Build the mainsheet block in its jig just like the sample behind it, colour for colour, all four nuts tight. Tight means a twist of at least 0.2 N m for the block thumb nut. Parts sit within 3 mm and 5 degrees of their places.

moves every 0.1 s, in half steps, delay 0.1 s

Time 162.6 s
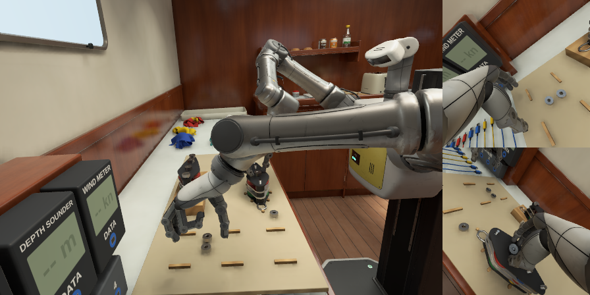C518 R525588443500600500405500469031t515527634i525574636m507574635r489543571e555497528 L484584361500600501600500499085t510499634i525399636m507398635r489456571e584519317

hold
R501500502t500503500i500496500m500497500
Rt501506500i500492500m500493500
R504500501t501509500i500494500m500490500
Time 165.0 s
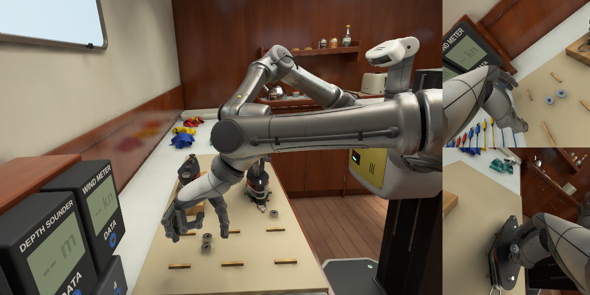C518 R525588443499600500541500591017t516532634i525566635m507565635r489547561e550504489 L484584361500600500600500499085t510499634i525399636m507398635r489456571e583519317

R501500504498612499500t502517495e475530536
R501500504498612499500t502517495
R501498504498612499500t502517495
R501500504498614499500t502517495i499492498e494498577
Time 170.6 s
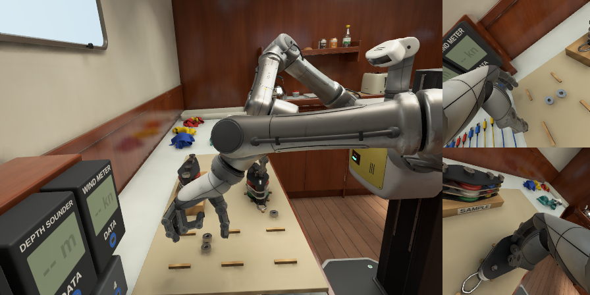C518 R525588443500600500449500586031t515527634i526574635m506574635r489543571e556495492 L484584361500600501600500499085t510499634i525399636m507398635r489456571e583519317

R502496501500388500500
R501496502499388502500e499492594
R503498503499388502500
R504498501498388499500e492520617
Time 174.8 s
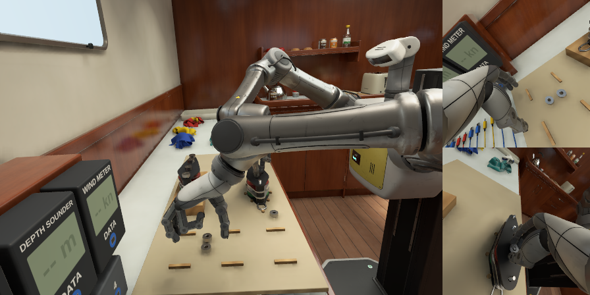C518 R525588443499600500543500590017t516533634i526565635m507565635r489547560e547508490 L484584361500600501600500499085t510499634i525399636m507398635r489456571e583519317

R503498503498612499500t501517495
R501498504497612497500t501517495e484514562
R501498504496610499500t501517495
R503498505496612499500t501517495
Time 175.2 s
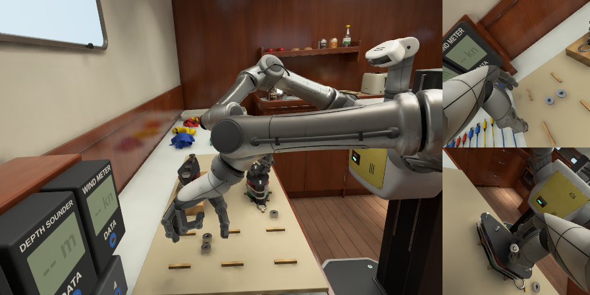C518 R525588443499600501596500529016t516533634i526566635m507566635r489547560e544512499 L484584361500600501600500499085t510499634i525399636m507398635r489456571e584519317

R503498505496612499500t501516495e509484590
R501498502496612499500t501517495
R504496501496612499500t500514496m500494498
R504496501496612501500t500514496
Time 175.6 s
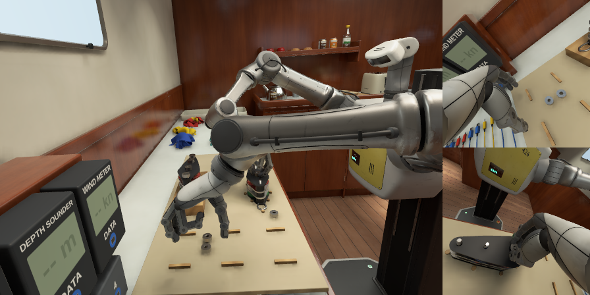C518 R525589443500600502586501450012t516536634i526564635m507565634r489547560e546507517 L484584361500600501600500499085t510499634i525399636m507398635r489456571e584519317

R502496501496612501500t500514496e545454567
R502496501496612501500t501515495i498494498
R502496501498612501500t501514496
R502496501498612501500t501515496
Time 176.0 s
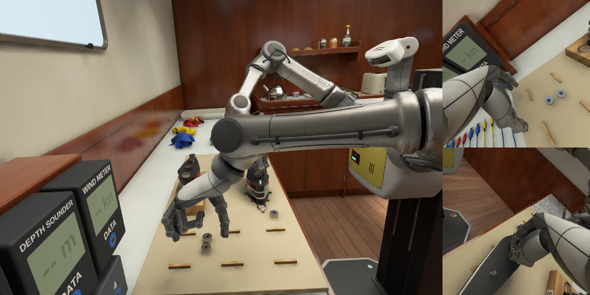C518 R525589443501600501522501402011t516536634i526563634m507564634r489547560e556497531 L484584361500600501600500499085t510499634i525399636m507398635r489456571e584519317

R499496502497592503500t501515495m499494497
R499498502499550504500t502517495i499495499
R499498502t502517495
Rt502517494
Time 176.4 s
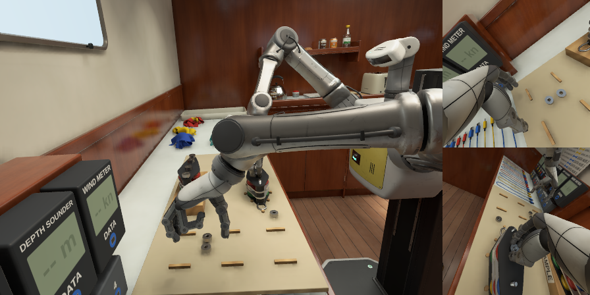C518 R525588443501600500461500408014t516534635i525564635m506565635r489547560e565486529 L484584361500600501600500499085t510499634i525399636m507398635r489456571e584519317

Rt502517494i499493498m500492497
Rt501513496i499494498m500494498
R501496502t500505499i499498499m500498499
Rt500501500i499500500m500500499
Rt500501500i499501500
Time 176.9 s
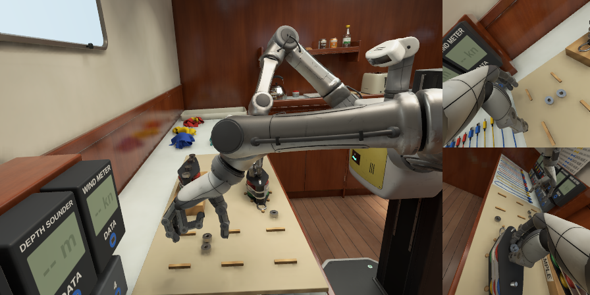C518 R525588443500600500460500408018t516533635i526566636m506567636r489547560e565485529 L484584361500600501600500499085t510499634i525399636m507398635r489456571e583519317

Rt500500499m500500499
R501496502t500500499i500501500m500501500
R502494501500494500500t500498499i500502499m500503500
R502494501500468500500t499494500i500507499m500507500r500498503
R501498502500446500500t499494500i500507500r500497507
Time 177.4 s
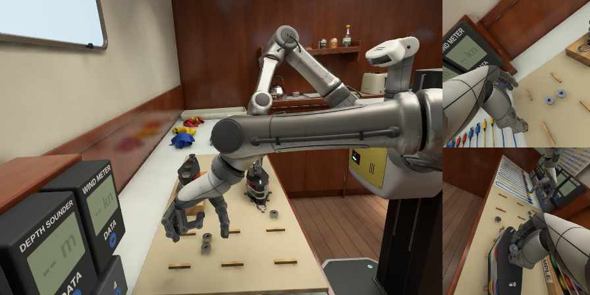C518 R525587443500600500464500407022t515530634i526568635m506569635r489547560e566485529 L484584361500600501600500499085t510499634i525399636m507398635r489456571e584519317

R499500504498458499500t499497500i500505500m500503500r500497507
R501500502r500498507
Rt500501500
Rt500501500r500500503
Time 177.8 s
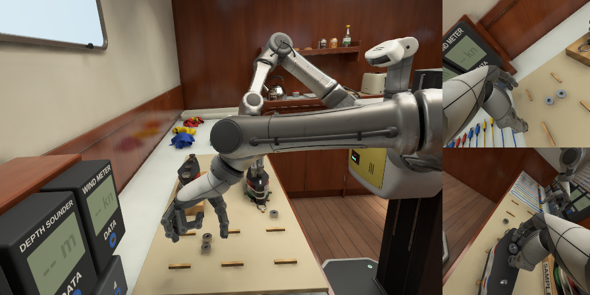C518 R525588443500600500487500401032t515526634i526574635m506574635r489543569e561491533 L483584361500600500600500499085t510499634i525399636m507398635r489456571e584519317

hold
Rr500500501
R501498502t501504500i500498500m501498500
Rt501505500i500496500m501496500
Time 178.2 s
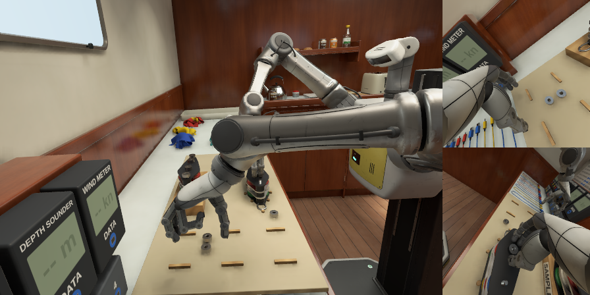C518 R525588443500600500487500401031t515527634i526574635m506574635r489543571e561491533 L484584361500600501600500499085t510499634i525399636m507398635r489456571e584519317

Rt501505500
Rt501504500i500496500m500496500
Rt500499500i500496500m500496500
Rm500496501
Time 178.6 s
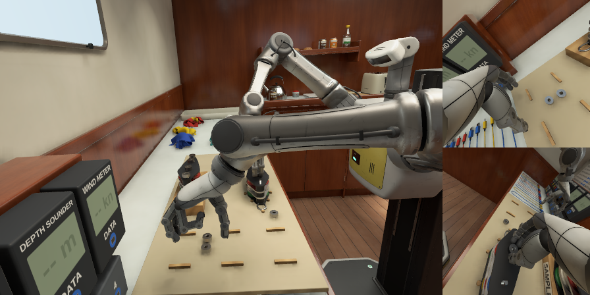C518 R525587443500600500487500401022t515531634i526570635m507569635r489543571e561491533 L484584361500600501600500499085t510499634i525399636m507398635r489456571e584519317

Ri500496501m500496501
Ri500496500m500501500
Ri500498500
Rt501511497i499496498m499494497r500500499
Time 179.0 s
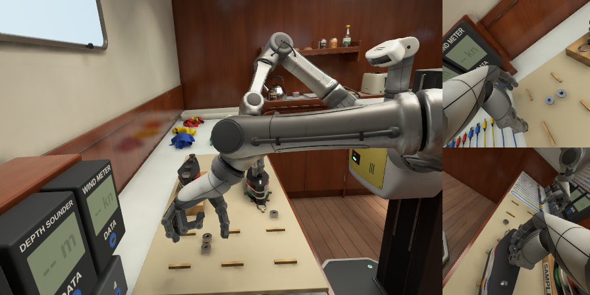C518 R525587443500600500487500401021t515530634i526566636m507567636r489543571e561491533 L484584361500600501600500499085t510499634i525399636m507398635r489456571e584519317

Rt502518495i498493497m499490496r500500497
Rt501516496
R501500502t501518495i498490497m500491497r500500497
R501504502t501521493i498489496m500489496r500500497
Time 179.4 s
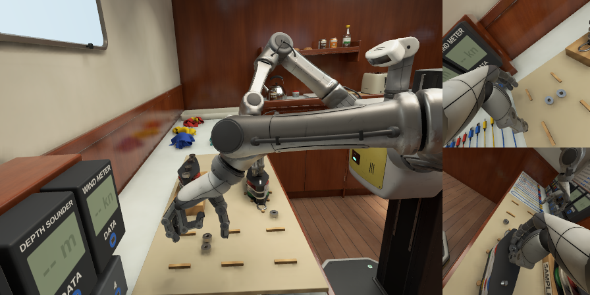C518 R525587443500600500487500401016t516533634i525566635m506565635r489543568e561491533 L484584361500600501600500499085t510499634i525399636m507398635r489456571e584519317

R502508501t502523492i498488495r500500497
R502510501t502526490i498486495m499487494r500501497
R501512502t502530488i498485494m499486493r500501497
Rt503533486i498484494m499485493r500501497
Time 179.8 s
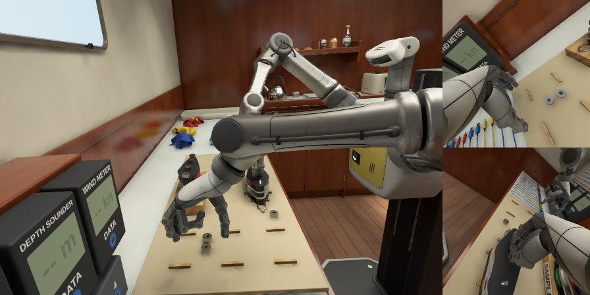C518 R525588443500600499487499401016t516533634i526565635m506564634r489544564e561491532 L484584361500600500600500499085t510499634i525399636m507398635r489456571e583519317

Rt503532486r500501497
Rt503532487
Rt502532487r500501498
Rt502532487r500502499
Rt502532487
R502506501t501517495i498492498m500492497r500501500
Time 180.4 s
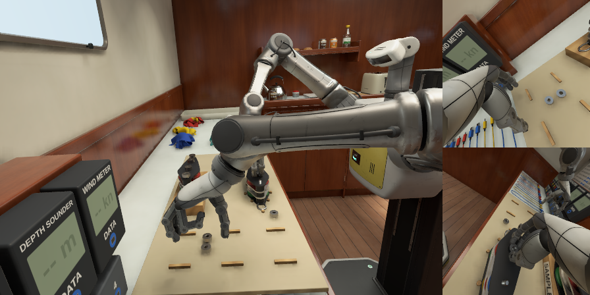C518 R525588443500600499487499401015t516534633i527565634m506564634r489546560e561491533 L484584361500600501600500499085t510499634i525399636m507398635r489456571e583519317

R502500501t500501500i500499500m500499500r500499501
R502498501t500499500i500501500m500501500
hold
R503498503t500500499i500501499m500501499
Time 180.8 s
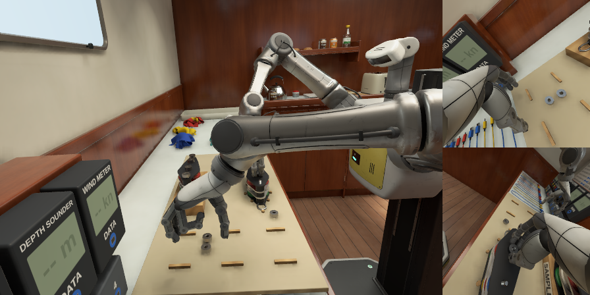C518 R525588443500600500487500401019t515531634i527566635m506565635r489546561e561491532 L484584361500600501600500499085t510499634i525399636m507398635r489456571e583519317

R503494503i500501500m500501500
Rt499497500i500505500m500505500r500499500
R502494501t499495500i499507500m500508500r500498505
Rt499496501i499505501m501507501r500499506
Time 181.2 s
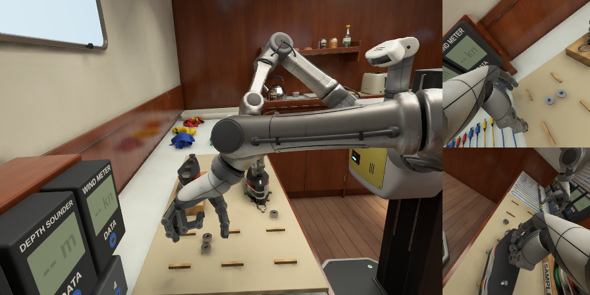C518 R525587443500600500487500401023t515529633i527570635m506569634r489545561e561491532 L484584361500600501600500499085t510499634i525399636m507398635r489456571e584519317

Rt500499501i499503501r500499506
Rr500500505
Rt501504500i499498500m500497500r500499505
Rt501506500i499494500m500495500r500500503
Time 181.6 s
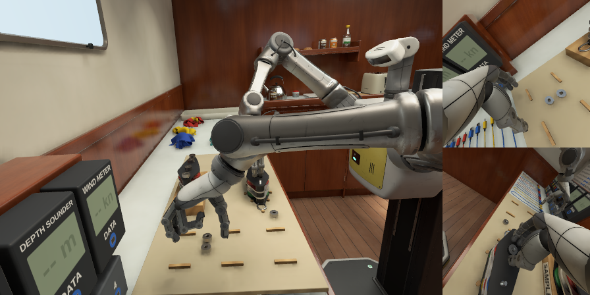C518 R525587443500600500487500401031t515527634i526574636m507574635r489544569e561490532 L484584361500600501600500499085t510499634i525399636m507398635r489456571e584519317

Rt501506500m500495500
Ri500495500m500495500
Rt500499500i500494500m500495500
Rm500495500
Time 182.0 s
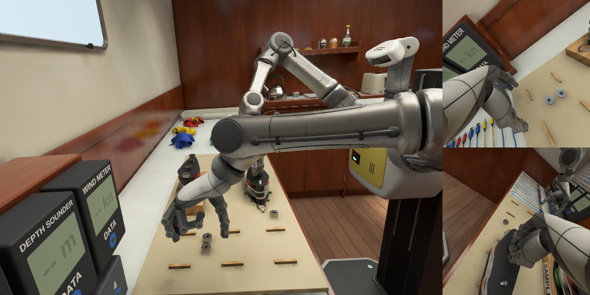C518 R525587443500600500487500401020t515531635i525568636m507568635r489543571e561490532 L484584361500600501600500499085t510499634i525399636m507398635r489456571e584519317

Ri500499500m500495500
Rt501509498i499496498m500497498
Rt502523493i498490496m499493496r500500497
Rt503528490i498487495m499490494
Rt502525491r500500497
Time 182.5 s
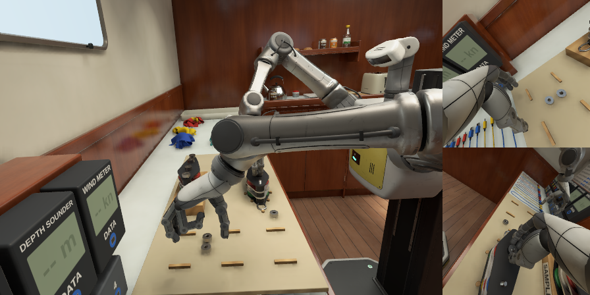C518 R525587443500600500487500401016t516532634i525565635m507564635r489544571e561490532 L484584361500600501600500499085t510499634i525399636m507398635r489456571e584519317

Rt501516495i499490497m500493497r500500497
Rt500512496r500500497
Rt501513495m500493497r500500497
R503506503t501515495i499493498r500501497
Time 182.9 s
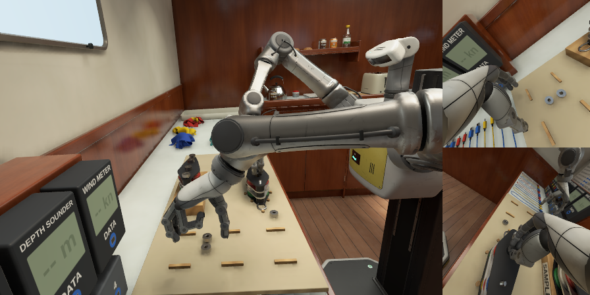C518 R525586443500600499487500401006t517540632i525561634m506563634r489544566e562490532 L484584361500600501600500499085t510499634i525399636m507398635r489456571e584519317

R503510503t501516494m500492496
R503514503502498501500t501517494i498492497
R503520503t501518493m500491496r500501499
R503522503t501519492m500490495
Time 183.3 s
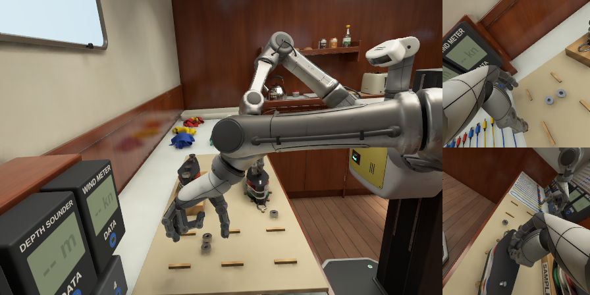C518 R525586443500600500487500401006t517540633i525560634m506563634r489545563e562490532 L484584361500600500600500499085t510499634i525399636m507398635r489456571e583519317

Rt502520492i498491497
Rt502521491i498491496
Rt502522490i498490496m500489494r500501499
Rt502523490
Rt502524490i498489496m499488494
